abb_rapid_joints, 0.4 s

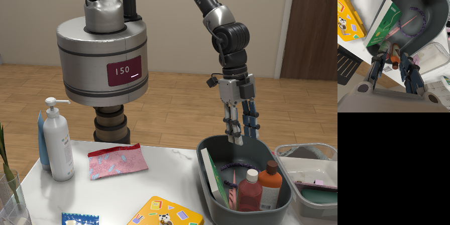R joints -3 62 67 -3 33 11, 711 35 232, 30 -1 -95, 9 100 2, 44. Torso joints 181. Camera 1262 -633 788, -69 52 -50, 60 80 0
MoveAbsJ [-3.5,62.3,67.1,-2.5,33.3,10.6], vmax, fine, tool0;
g_MoveTo 43.8;
Set_torso [180.7];

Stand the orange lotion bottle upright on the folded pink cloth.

MoveAbsJ [-3.9,68.8,56.0,-0.1,29.5,0.4], vmax, fine, tool0;
